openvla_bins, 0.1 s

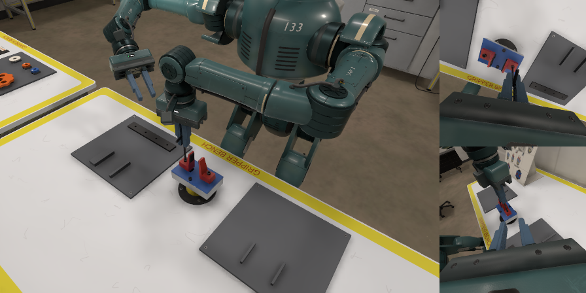R -198 -141 785, 43 88 -19, -86 33 -39, 25. L -90 -15 739, -3 73 68, -90 -31 30, 4. Base. Camera 1459, 3 -73 -68

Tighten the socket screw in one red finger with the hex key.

128 128 128 128 128 128 59 128 128 128 128 144 143 1 128 128 128
